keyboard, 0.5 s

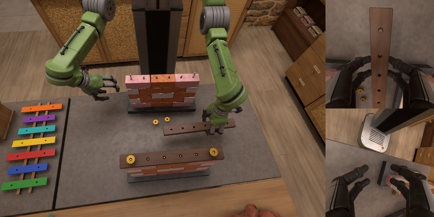R -228 673 456, 42 86 30, 80 -50 33, 49, tips 19 -33 146, 18 32 147, -18 32 146, -18 -33 146. L 224 694 296, 0 100 0, 13 0 -99, 33, tips 18 24 146, 18 -25 145, -18 -25 146, -18 25 146. Base. Camera 782, 2 88 48, 100 -2 0

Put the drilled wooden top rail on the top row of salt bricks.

L> a77 r76 w13 e2 x15
